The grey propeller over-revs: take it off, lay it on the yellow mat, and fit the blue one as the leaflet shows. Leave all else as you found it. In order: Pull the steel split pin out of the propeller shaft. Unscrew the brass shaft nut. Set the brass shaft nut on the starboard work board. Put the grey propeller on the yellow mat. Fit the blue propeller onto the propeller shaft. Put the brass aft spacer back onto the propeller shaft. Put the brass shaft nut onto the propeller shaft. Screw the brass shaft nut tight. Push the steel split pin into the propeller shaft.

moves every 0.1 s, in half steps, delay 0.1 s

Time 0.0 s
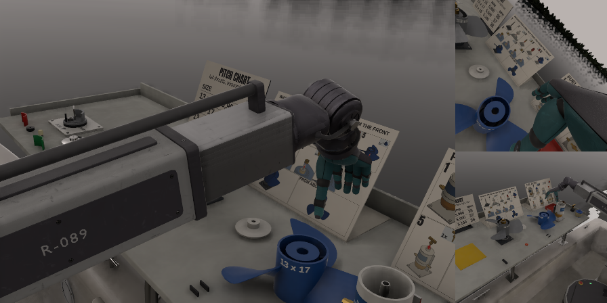C524 R553604437500600500552500585093t515490622i521603619m504605623r487605619l472601598e521558398

hold
R501496502
R501486502e500486500
R500478500e500478500
R502482499
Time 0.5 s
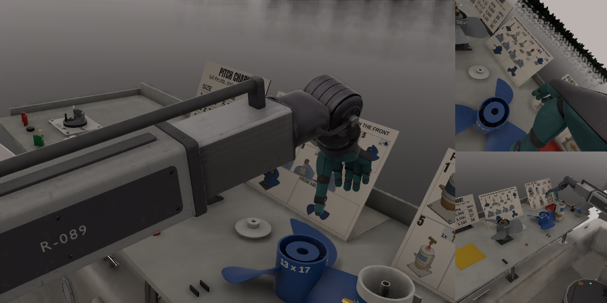C524 R553602438500600500552500585093t515490622i521603619m504605623r487605619l472601598e521557398

hold
R501500502
hold
hold
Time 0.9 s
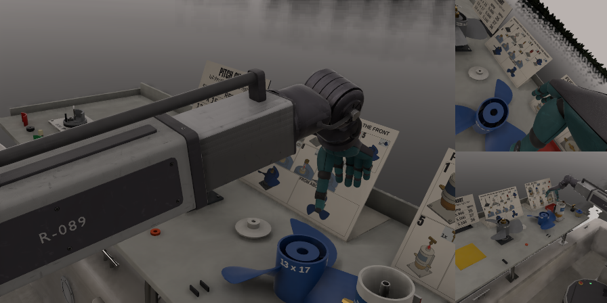C524 R553601437500600500552500585093t515490622i521603619m504605623r487605619l472601598e521555398

hold
B501503500
B504510500
B508518500
B511526500
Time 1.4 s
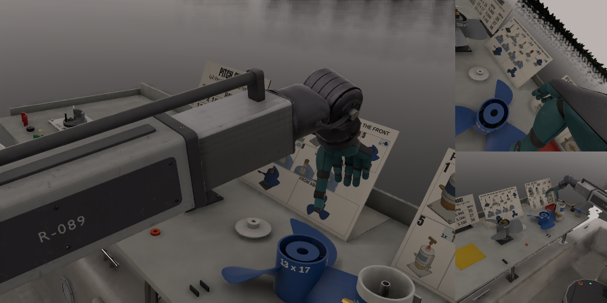C524 R552601438500600500552500585093t515490622i521603619m504605623r487605619l472601598e520554399

B514533500
B516540501
B519547501
B522553500
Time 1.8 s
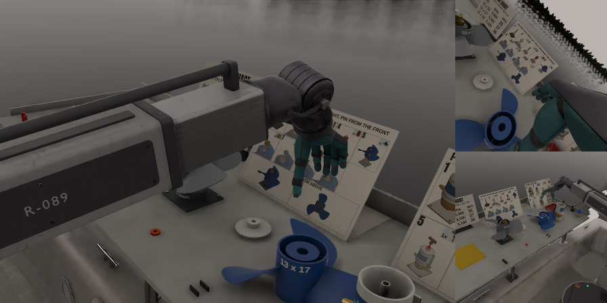C524 R543601451500600500552500585093t515490622i521603619m504605623r487605619l472601598e511554411

B523557500
B525560501
B526563501
B527565500
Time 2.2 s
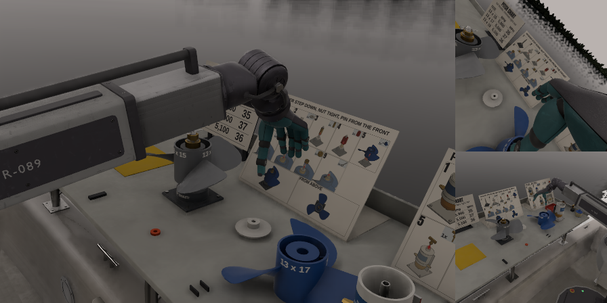C524 R527601472500600500552500585093t515490622i521603619m504605623r487605619l472601598e496554433

B527566500
B527565500
B525562500
B525561501
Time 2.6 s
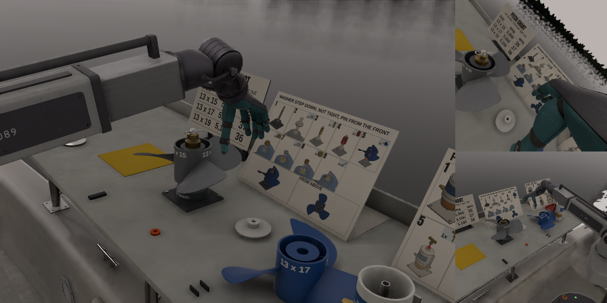C524 R509601497500600500552500585093t515490622i521603619m504605623r487605619l472601598e478554457

B523556501
B522552500
B519545500
B516540500
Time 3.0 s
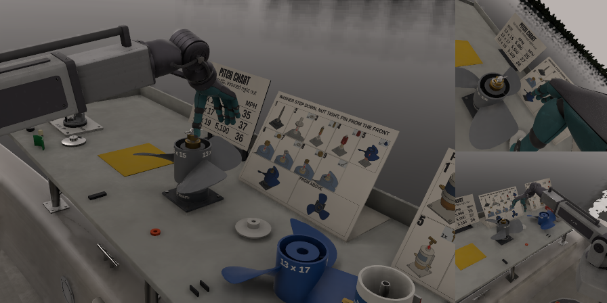C524 R493601519500600500552500586093t515490622i521603619m504605623r487605619l472601598e462554479

B513533500
B510525501
B507517501
B504509500
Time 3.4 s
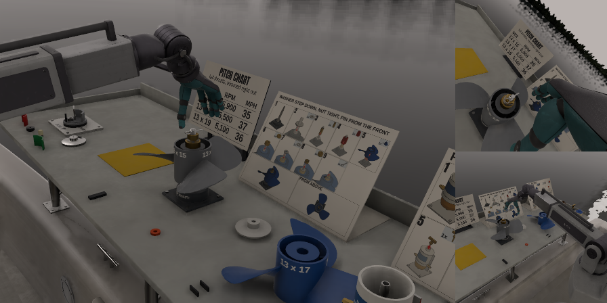C524 R483601532500600500552500586093t515490622i521603619m504605623r487605619l472601598e453554491

hold
hold
hold
hold
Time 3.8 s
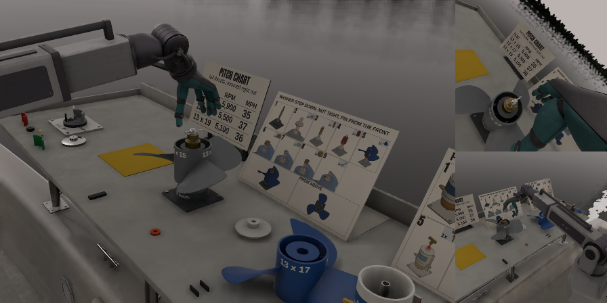C524 R482601533500600500552500586093t515490622i521603619m504605623r487605619l472601598e451554494

hold
Ri499500500m500493501r500498501
Ri497500500m500469498r500479503l500492504
Ri495500500m501450485r500454495l502470507
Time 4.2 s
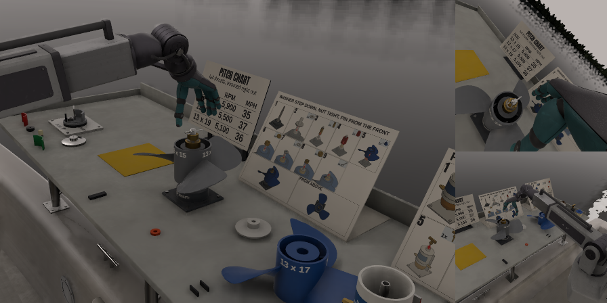C524 R482601534500600500552500586093t515490622i521603619m504604623r487605620l472601598e451554494

Rm502447472r503436471l507443493
Ri497500500m502464472r504451461l510443472
Rm501483482r503476469
Rm501494492r501492482l505487477
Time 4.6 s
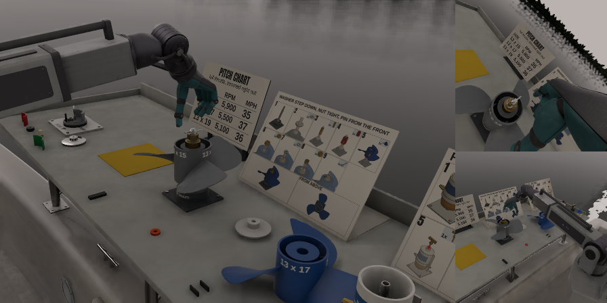C524 R482601533500600500552500586069t515490622i516603619m505544600r490540598l477546595e451554493

Rm500497493
R501500502500502500500t500502500i500498501m500498494r500498494l501499495
R501502502500514500500t500506500i500495502
R501504504500526500500t500509500i500492502
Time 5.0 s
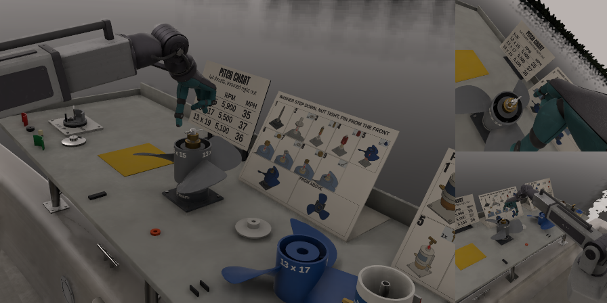C524 R482601533500600500552500585065t515490622i515603619m506537588r491532580l482533572e451554494

R499506504500532500500t500510500i500491502
R499508504500536500500t500509498i500491500
R499508504500538500500t500510492i500491495
R499508504500538500500t500511488i500491490
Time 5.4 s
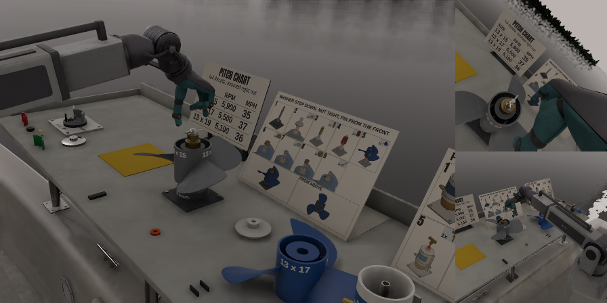C524 R482602534500600500570500571048t515502622i515592621m506537587r491532579l481533571e446556496

R499506504500538500500t500509488i500491486
R499506504497538499500t501509491i501490489
R501506504497538499500t501509494i501490494
R501508504500538500500t501510496i501491498
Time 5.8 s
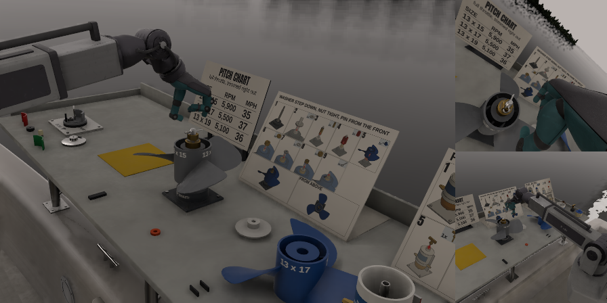C524 R482603535500600500588500548028t516515608i516579608m506537587r491532579l481533571e441557502

R501508504500536500500t501506498i501496498m500499499l501500499
R500508506500536500500t501515495i502486494m500498496r501499496l501499497
R500508506498538501500t500500499i500498500m500500501r500500499l501500500
R500508506498538501500t500502499i500496499m500501501
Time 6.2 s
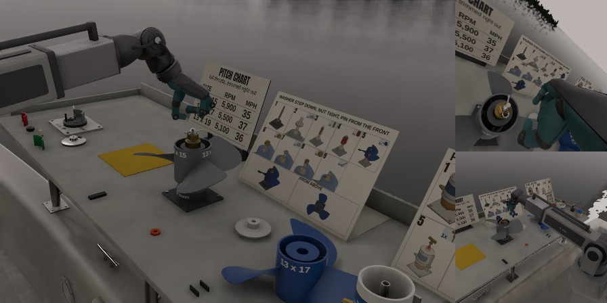C524 R482605535500600501598500522011t517526604i517570604m506535585r491532578l482532570e438558508

R499508504500538500500t500495501i499505502m500501502r500500501
R499508503500536500500t500498501
R501506502498536501500
R503506503498538501500i500501501
